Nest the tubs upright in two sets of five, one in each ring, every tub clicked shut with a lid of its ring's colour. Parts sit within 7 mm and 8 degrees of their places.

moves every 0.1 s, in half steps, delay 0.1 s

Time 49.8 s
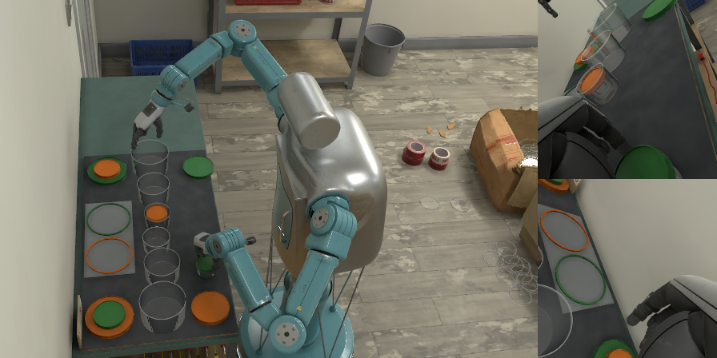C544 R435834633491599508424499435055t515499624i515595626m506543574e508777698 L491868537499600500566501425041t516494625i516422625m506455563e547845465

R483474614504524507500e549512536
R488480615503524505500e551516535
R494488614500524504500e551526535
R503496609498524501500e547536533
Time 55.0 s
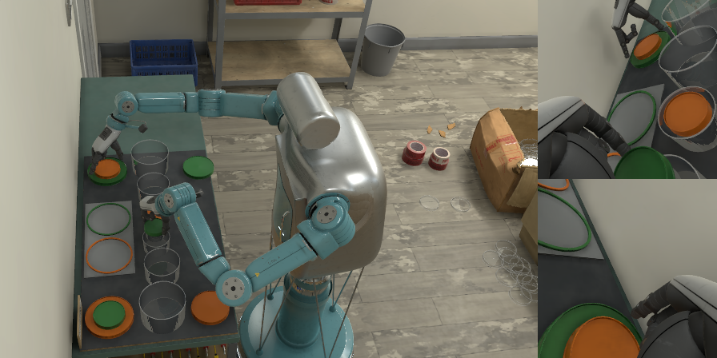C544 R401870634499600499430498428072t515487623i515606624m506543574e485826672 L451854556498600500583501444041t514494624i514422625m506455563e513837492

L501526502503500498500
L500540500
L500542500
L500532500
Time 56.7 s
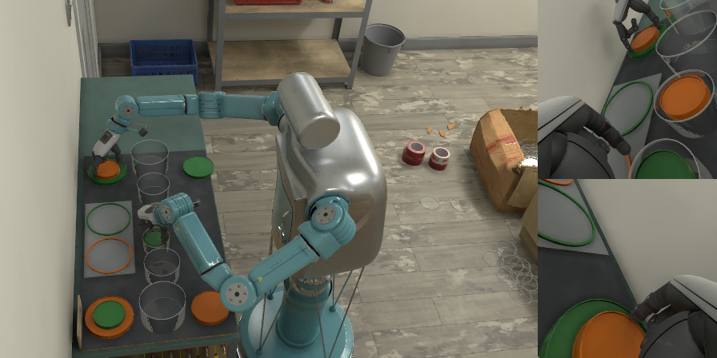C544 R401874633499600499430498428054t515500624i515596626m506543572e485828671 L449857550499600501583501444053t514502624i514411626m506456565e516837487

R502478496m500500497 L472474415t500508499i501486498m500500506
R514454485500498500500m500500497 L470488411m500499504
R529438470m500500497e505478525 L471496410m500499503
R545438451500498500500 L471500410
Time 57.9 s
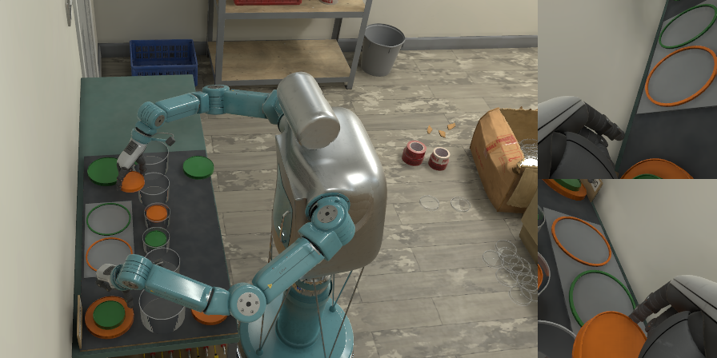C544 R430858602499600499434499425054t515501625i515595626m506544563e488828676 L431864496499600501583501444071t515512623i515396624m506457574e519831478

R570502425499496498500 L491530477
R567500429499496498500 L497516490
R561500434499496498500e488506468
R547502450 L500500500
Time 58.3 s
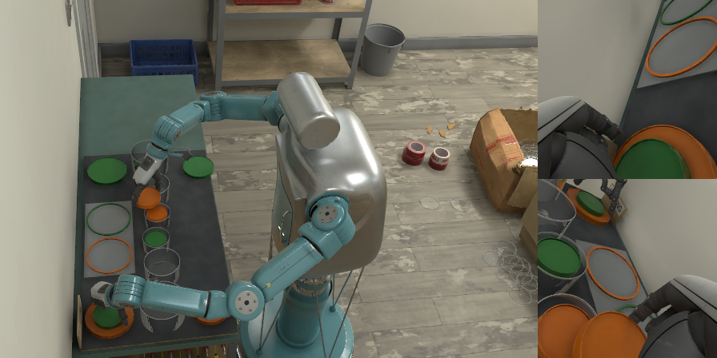C544 R445858586499600499436499423054t515501625i515595626m506544563e486831670 L429870491499600501583501444071t515512623i515396624m506457574e518831479

R530502469500498500500
R515502487
hold
R500500500
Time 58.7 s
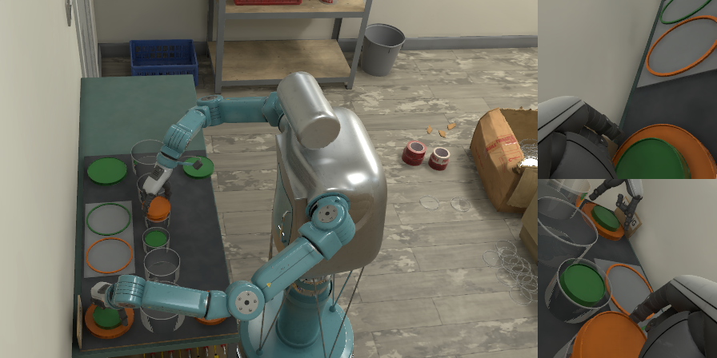C544 R450859580499600499437499422054t515501625i515595626m506544563e485831667 L429870491499600501583501444071t515512623i515396624m506457574e518831479

hold
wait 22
R501506502
R502512503
R502518503
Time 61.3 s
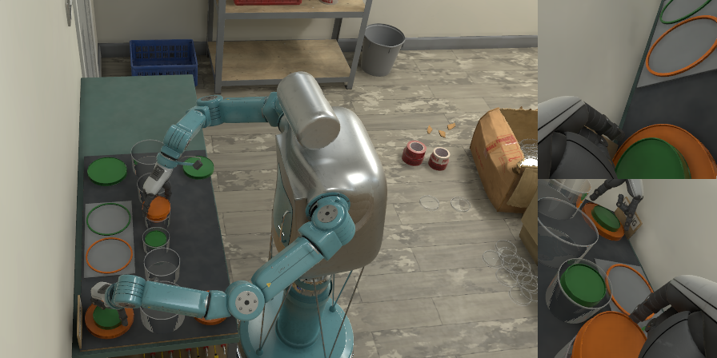C544 R450859581500600499437499422054t515501625i515595626m506544563e486832668 L429870491499600501583501444071t515512623i515396624m506457574e518831478

R501518502
R500516500
R500514500
R500514500
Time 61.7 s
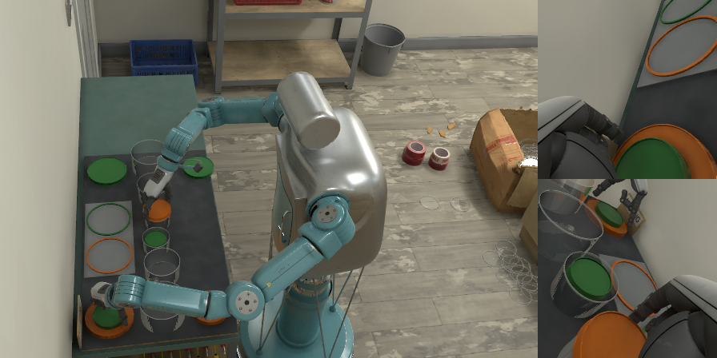C544 R450862581500600499437499422054t515501625i515595626m506544563e486833668 L429870491499600500583501444071t515512623i515396624m506457574e518831478

R500514500
R500516500
R500514500
R500512500
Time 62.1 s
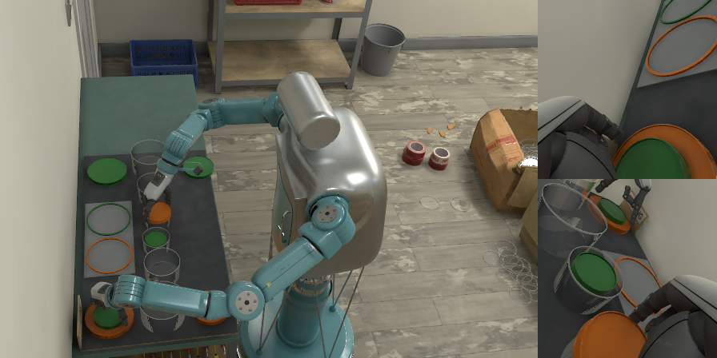C544 R451865581499600499437498422054t515500625i515595626m506544563e487834668 L429870491499600500583501444071t515512623i515396624m506457574e518831478

hold
hold
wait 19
R500498500
R500482500
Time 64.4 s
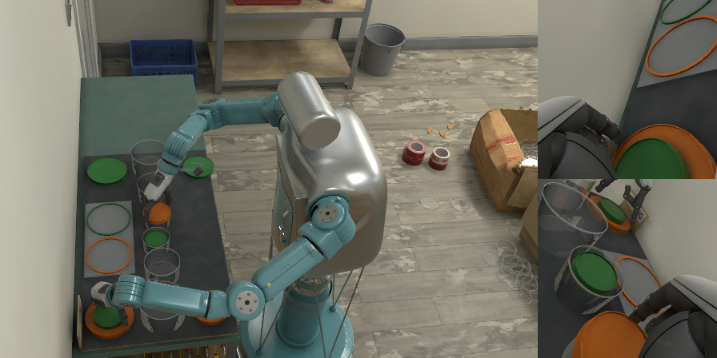C544 R450865581499600499437499422054t515500625i515595626m506544563e487834668 L429870491499600500583501444071t515512623i515396624m506457574e518831478

R500456500
R501434497
R505428481
R509434460
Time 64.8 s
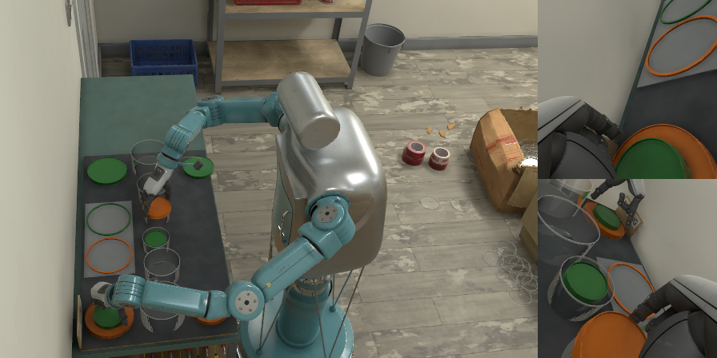C544 R451856580499600499437499422054t515500625i515595626m506544563e484830666 L429870491499600500583501444071t515512623i515396624m506457574e518831478

R512454433
R518474411
R521490400
R522498397e485488410
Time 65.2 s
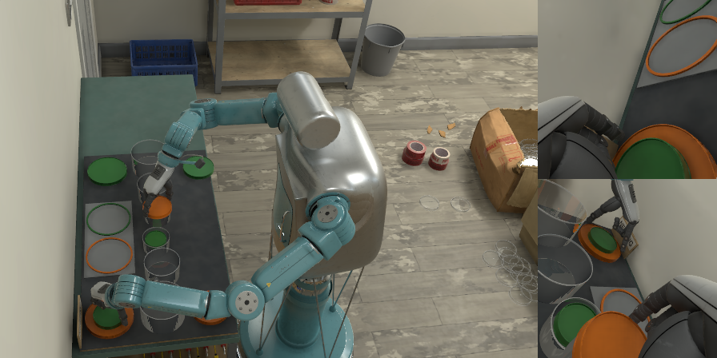C544 R454847565500600499437499422054t515501625i515595626m506544563e479826649 L429870491499600500583501444071t515512623i515396624m506457574e518831478

R522500397
R523500399
R522500402
R519500408
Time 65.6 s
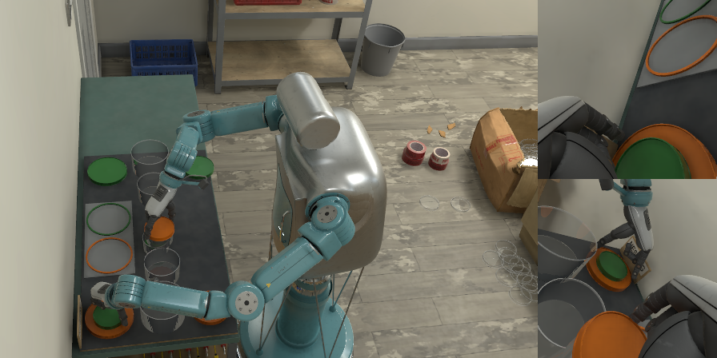C544 R458847544500600499437499422054t515501625i515595626m506544563e478824630 L429870491499600500583501444071t515512623i515396624m506457574e518831478

R516500431
R510500457
R503500482
R501500495
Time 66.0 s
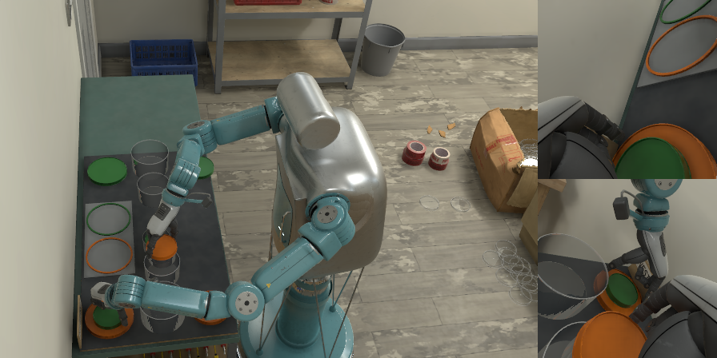C544 R461847531500600499437499422054t515501625i515595626m506544563e479822620 L429870491499600500583501444071t515512623i515396624m506457574e518831478

hold
R500500500
hold
hold
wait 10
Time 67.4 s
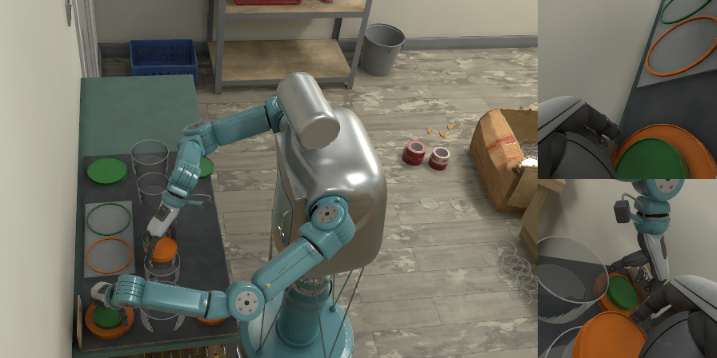C544 R461847531500600499437499422054t515501625i515595626m506544563e479822620 L429870491499600500583501444071t515512623i515396624m506457574e518831478

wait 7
R500508500
R499516498
R499530498502500499500
R502538499
R502544499
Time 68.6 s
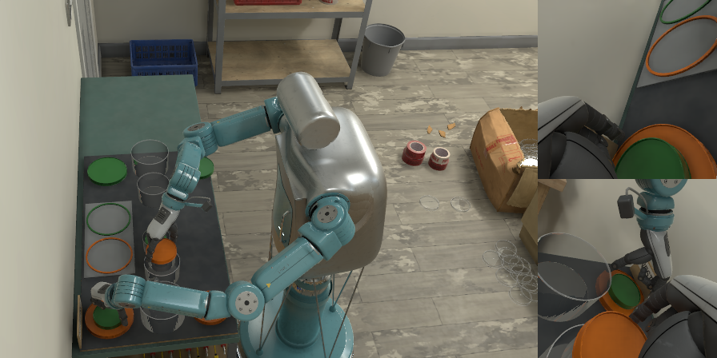C544 R460851531500600499437499422054t515501625i515595626m506544563e480824620 L429870491499600500583501444071t515512623i515396624m506457574e518831478

R500542500
R500534500
R500522500
R500510500
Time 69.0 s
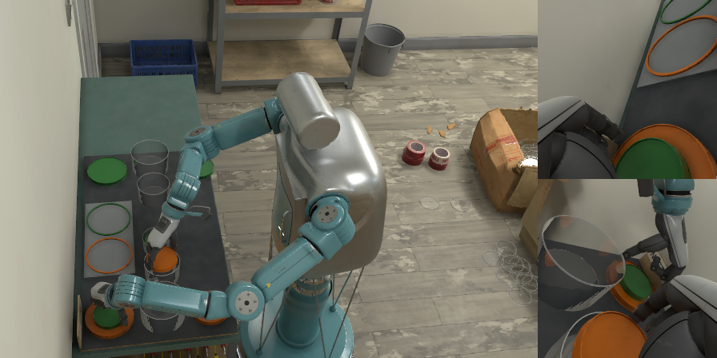C544 R461860530500600500437500422054t515501625i515595626m506544563e481829621 L429870491499600500583501444071t515512623i515396624m506457574e518831478

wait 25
Rt501524500i501478501
Rt500509501i500492501
R500498500t500499500i500501500
R500494500t500499500i500501500
